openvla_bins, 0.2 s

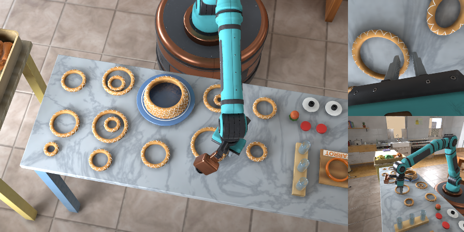R 192 127 1698, 1 43 90, 86 46 -23, 30. Camera 1620, -1 -43 -90

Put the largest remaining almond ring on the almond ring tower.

128 130 131 128 128 128 69
